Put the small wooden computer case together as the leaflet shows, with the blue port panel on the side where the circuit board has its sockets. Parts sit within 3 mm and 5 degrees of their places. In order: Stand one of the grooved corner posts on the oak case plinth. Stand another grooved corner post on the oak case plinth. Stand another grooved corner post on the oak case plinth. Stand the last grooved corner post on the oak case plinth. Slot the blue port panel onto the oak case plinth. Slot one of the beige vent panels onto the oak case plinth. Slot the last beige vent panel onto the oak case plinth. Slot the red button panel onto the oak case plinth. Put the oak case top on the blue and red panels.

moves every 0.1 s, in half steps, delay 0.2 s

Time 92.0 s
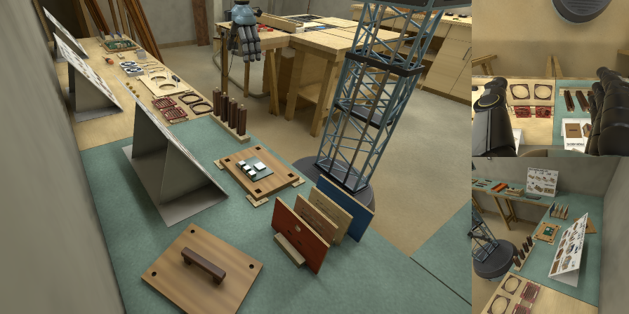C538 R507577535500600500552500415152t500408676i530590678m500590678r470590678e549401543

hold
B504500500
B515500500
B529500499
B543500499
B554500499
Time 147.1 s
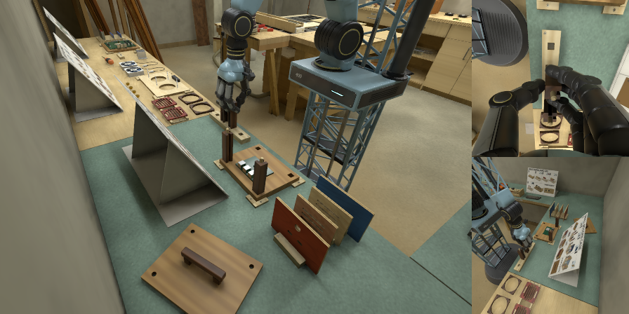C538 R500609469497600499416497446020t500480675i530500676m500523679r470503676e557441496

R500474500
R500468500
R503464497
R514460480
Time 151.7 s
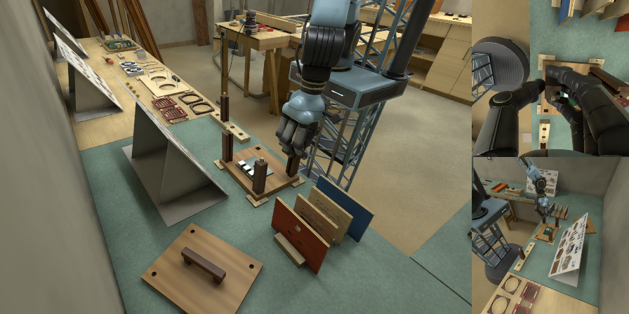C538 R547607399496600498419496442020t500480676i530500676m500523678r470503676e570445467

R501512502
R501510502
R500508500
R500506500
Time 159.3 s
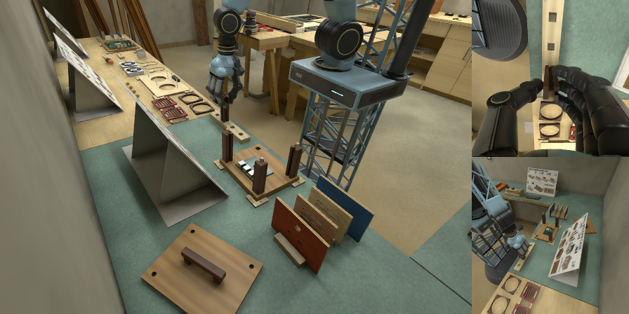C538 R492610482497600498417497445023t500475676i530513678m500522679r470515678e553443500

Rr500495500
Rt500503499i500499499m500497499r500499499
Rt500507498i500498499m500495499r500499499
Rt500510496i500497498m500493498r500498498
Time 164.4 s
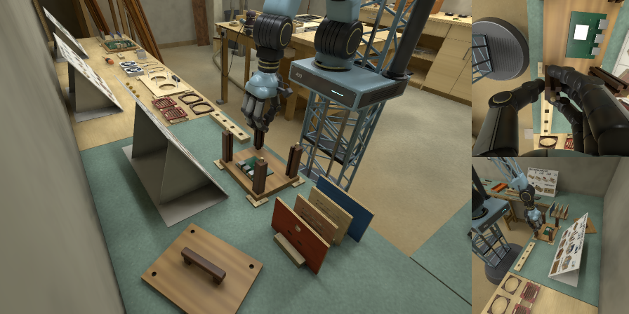C538 R524607434497600498417496444020t500479675i530503676m500523679r470505676e567441483

hold
R500502500
R500506503
R500510503
R500510503
R501510502
R500510500
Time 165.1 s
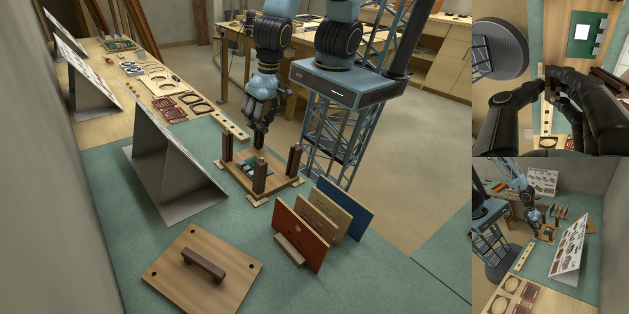C538 R524608434497600498417496444020t500479675i530503676m500523679r470505676e566441482

R500508500
R500506500
R500508500
hold
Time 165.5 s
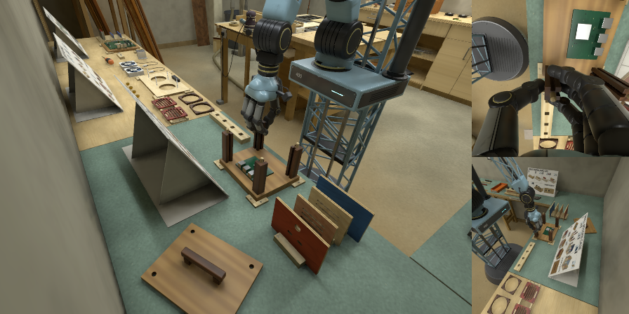C538 R524610434497600498417496444020t500479675i530503676m500523678r470505676e565442481

hold
hold
Rt500505499m500492498
R500502500t500502499m500497499
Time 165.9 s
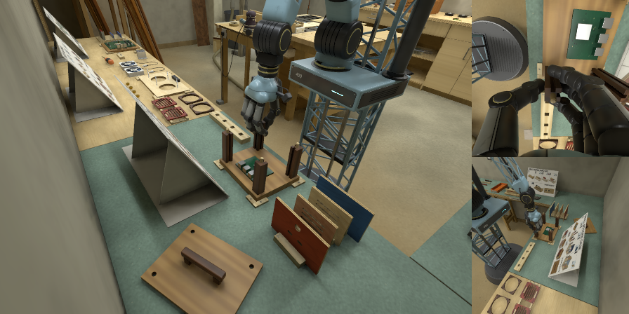C538 R524611434497600497417496444020t500479675i530503676m500522678r470505676e564442481

R500500500t500499500m500501500
Ri500501500r500501500
R500498500t500499500i500502500m500501500r500502500
Rt500499500
Rt500497500i500504500m500503500r500504500
Rt500492500i500510501m500507500r500510501
Rt500490500i500518502m500509500r500518502
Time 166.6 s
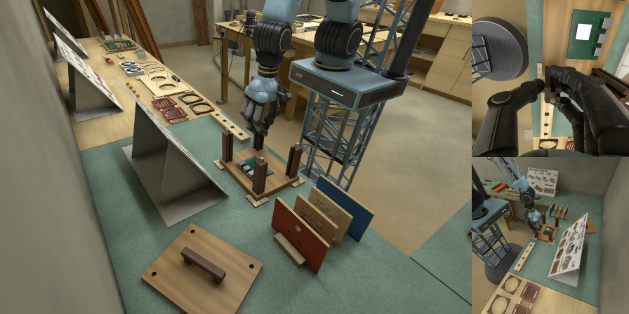C538 R524610434497600498417496444024t500477676i530504676m500525678r470507676e564442481

R500496500t500491500i500519502m500508500r500518502
R501490502t500495500i500515501m500503500r500513501
R501480502t500499500i500509500
R500470500t500501500i500505500m500498500r500503500
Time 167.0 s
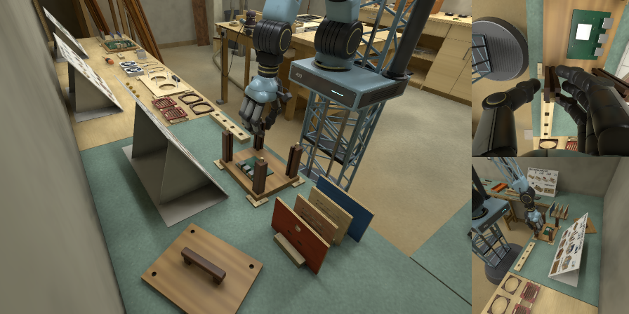C538 R524610434497600498417496444041t500469676i530520677m500533678r470523678e564442481

R499460498m500497499
R500454500m500497500
R501452502m500497500
R500454500
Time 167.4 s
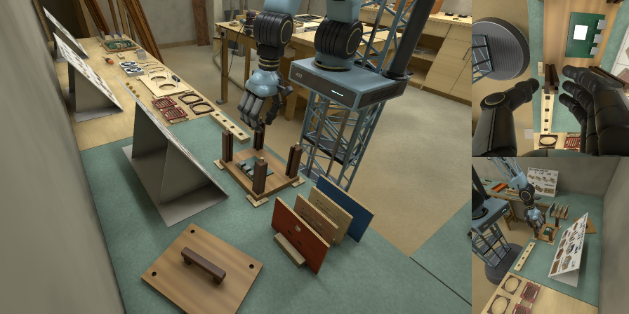C538 R524605434497600497417496444042t500467676i530529678m500532678r470529678e569440485

R500460500
R500470500
R502478499
R502488499
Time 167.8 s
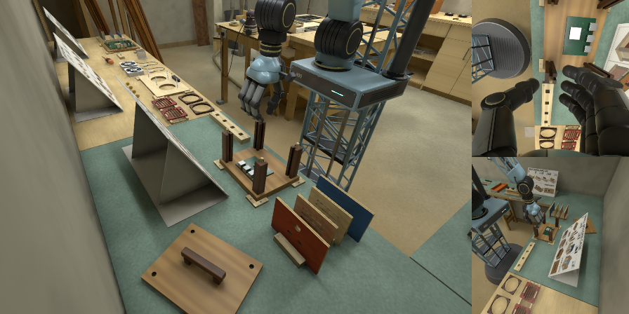C538 R524595434497600497417496444039t500468676i530529678m500530678r470529678e575437491

hold
hold
hold
R507500486t500503500i500497500m500496500r500496500
R515498471t500507500i500494500m500493500r500493500
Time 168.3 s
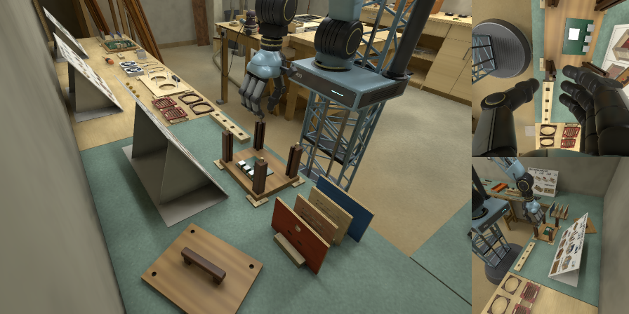C538 R524592434497600498417496444038t500468676i530529678m500529678r470529678e577436492

R527498452t500510500i500491500m500495500r500490500
R537498439t500505500i500496500m500495500r500495500
R545500429t500505500i500496500m500495500r500495500
R545500427498500501500t500501500i500500501m500499500r500499500
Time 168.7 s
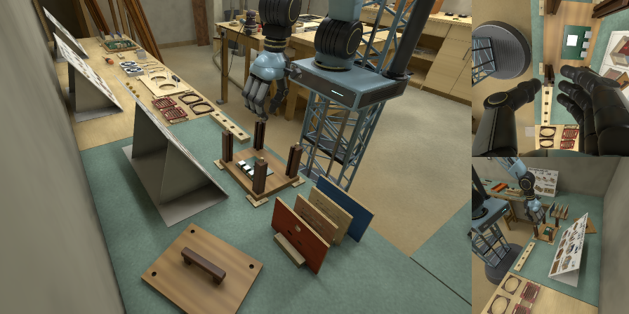C538 R527592428497600498417496444028t500473676i530524678m500524678r470523678e577437491

R545500427t500504499i500498500m500498499r500498499
R546502425t500502500i500498500m500498500r500499500
R546502425i500499500m500499500r500499500
R548500427t500504498i500497499m500497499r500497499
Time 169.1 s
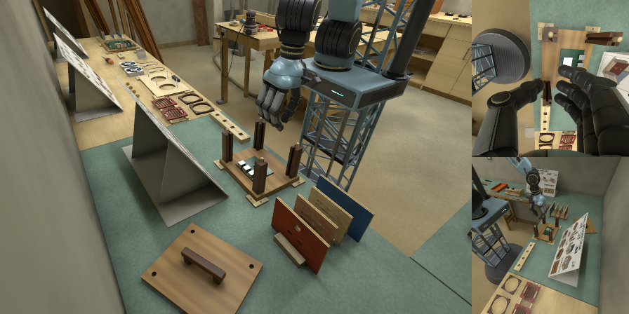C538 R536592414496600498417495444021t500477676i530522678m500521678r470519678e577438484

R546498428t500500501i500499500m500499500r500500501
R545498424498500501500t500503499i500498499m500498499r500499499
R545498424t500506498i500497499m500497499r500497499
R545494424t500499500i500499500m500500501r500501500
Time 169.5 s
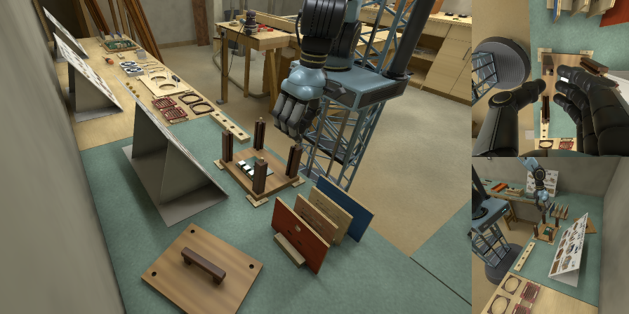C538 R546592398496600498417495444015t500480675i530519678m500519677r470517678e577440476

R544496425t500498501m500501501e497518460
R544498422i500501501e497520457
R545500424e502520453
R548496424498502501500e508518454
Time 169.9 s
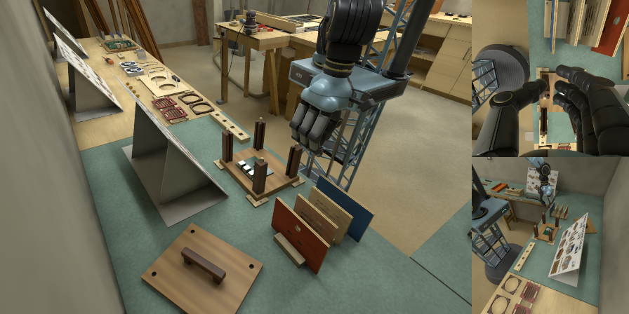C538 R555591382495600498417495444014t500481675i530518677m500518678r470518678e577444467

R548498427
R543506428
R534524441
R524540461
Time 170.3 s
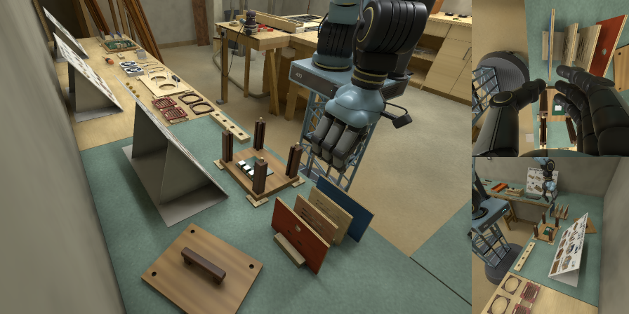C538 R564591367495600498416494445015t500480676i530519678m500518678r470518678e578448457

R513544481
R505536496
R500520503
hold
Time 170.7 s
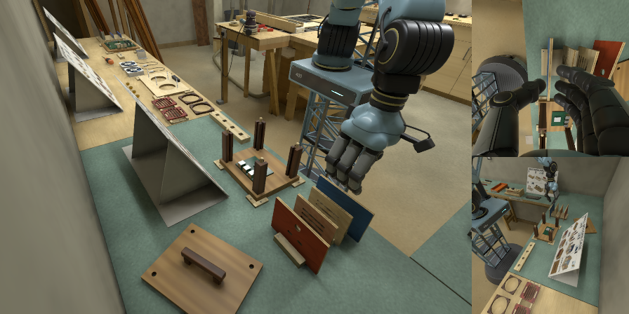C538 R570598357495600498417494445015t500480676i530519678m500518678r470518678e578453447

R498500501
hold
hold
R500500500
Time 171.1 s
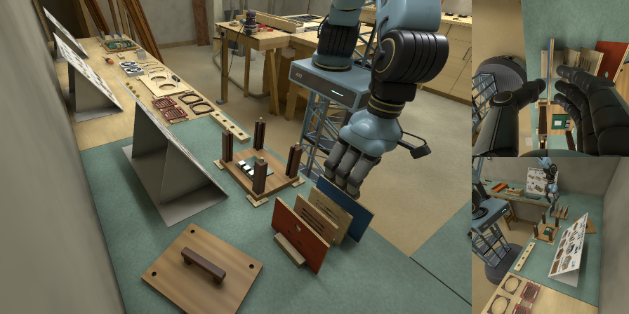C538 R570600358495600497417494445015t500480676i530519678m500518678r470518678e578454446

R500504500
R500510500
R498520501
R498530501
R499534498
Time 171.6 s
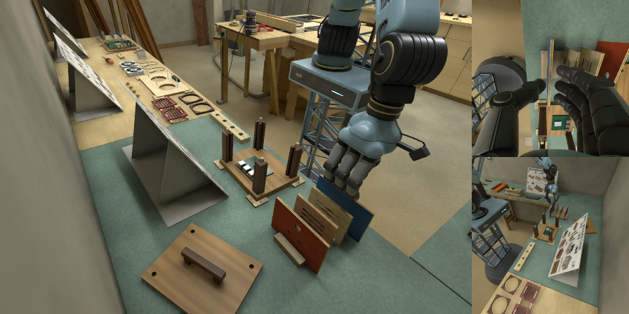C538 R570602358495600497417494445015t500480676i530519678m500518678r470518678e578455446

R499532498
R500526500
R501522502
R500512500
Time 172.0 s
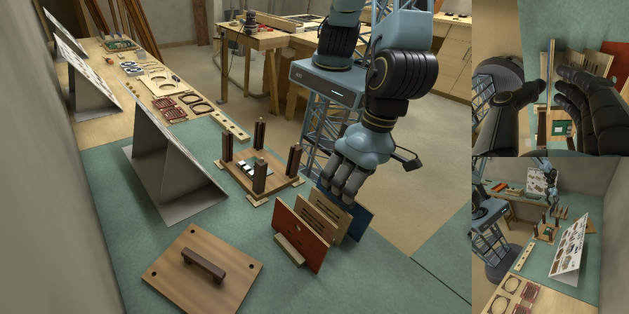C538 R569608358495600497417494445015t500480676i530519678m500518678r470518678e577457442

R500506500
hold
hold
hold
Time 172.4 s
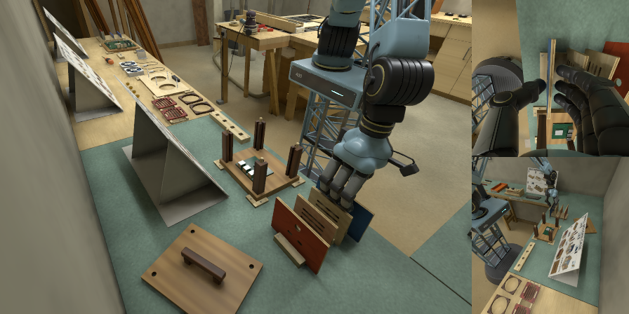C538 R569611357495600497417494445015t500480676i530519678m500518678r470518678e577459440

Rt500503500i500497500m500497500r500497500
Rt500504500i500495500m500495500r500496500
Rt500504500i500495500r500495500
Rt500504500i500495500m500495500r500495500
Rt500504500i500495500m500495500r500495500
Rt500504500i500495500m500495500r500495500
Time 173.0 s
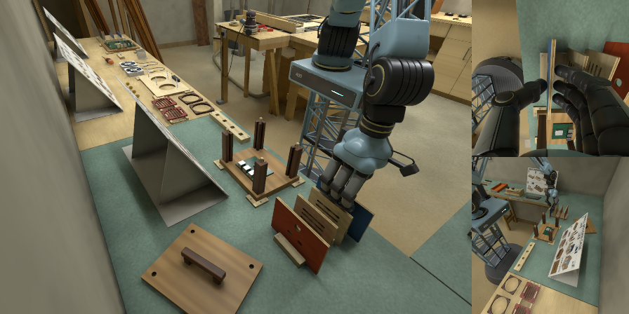C538 R569611357495600497417494445008t500483676i530515678m500515678r470515678e577459440

Rt500499500i500495500m500499500r500495500
Rt500505498i500498499m500498499r500498499
Rt500511495i500496497m500495497r500496497
Rt500517493i500494497m500493497r500495497
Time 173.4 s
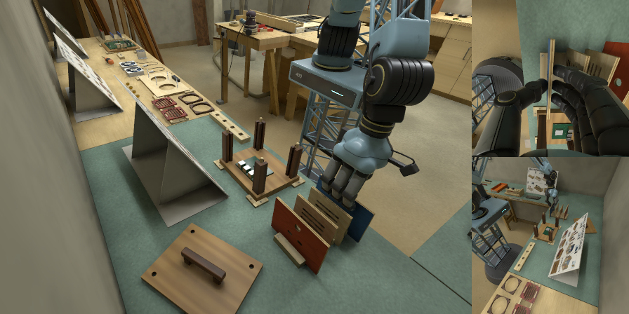C538 R569611357495600497417494445003t500484676i530511679m500511679r470511679e577459440

Rt500515493i500493497r500494497
Rm500492497r500493497
hold
hold
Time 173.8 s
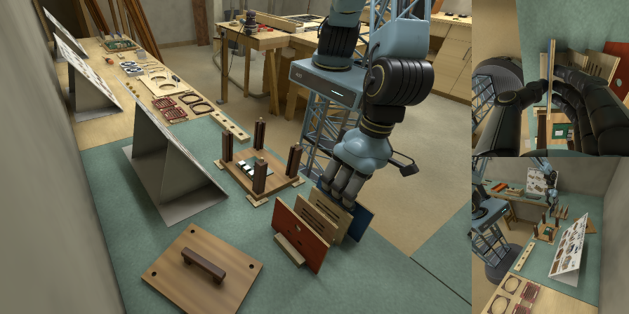C538 R569611357495600497417494445001t500486675i530511678m500511678r470511678e577459440

hold
R500494500
R500490500
R501486502
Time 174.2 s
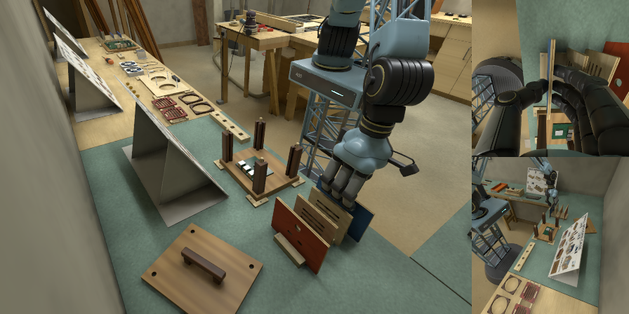C538 R569611357495600497417494445001t500486675i530511678m500511678r470511678e577459440

R500482503
R500474503
R500468500
R500464500
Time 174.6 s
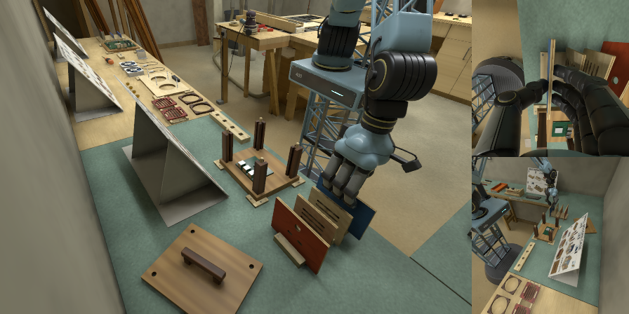C538 R569608358495600497417494445001t500486675i530511678m500511678r470511678e577458442

R500460500
R500444500
R500426500
R498414501
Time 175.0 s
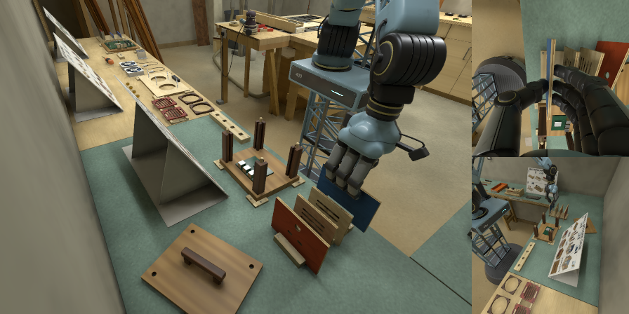C538 R569600358495600497417494445001t500487675i530511678m500511678r470511678e578455446

R497412503
R491412505
R481416511
R461438526
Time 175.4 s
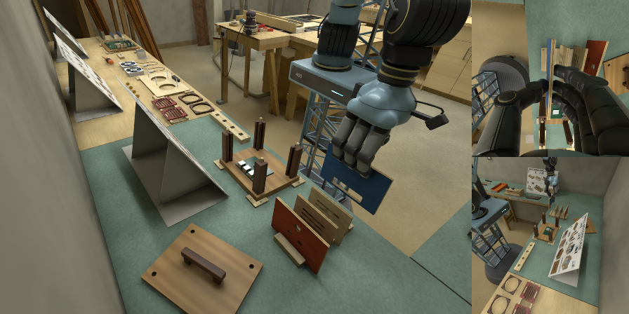C538 R569583358495600497417494445001t500487675i530511678m500511678r470511678e580449454

R442460540
R427482547502500499500
R424492547
R426498549
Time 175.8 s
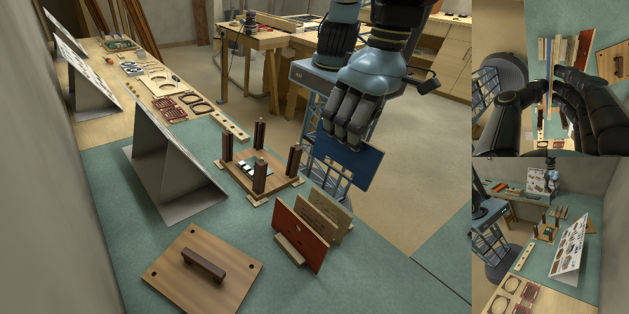C538 R560571364495600497417494445001t500487675i530511678m500511678r470511678e581444464

R426498549
R425498551
R423498551
R423496551
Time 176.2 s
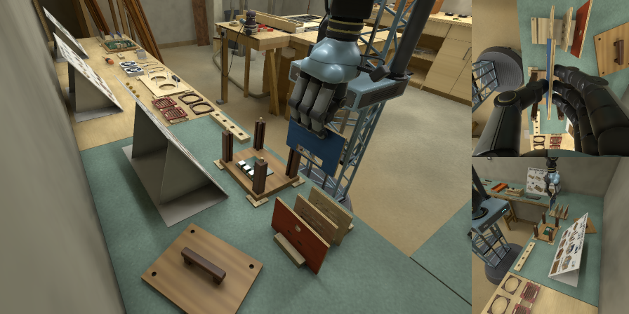C538 R545571374495600497417494445001t500487675i530511678m500511678r470511678e578442470

R423494551
R424494550
R424496550
R424496550
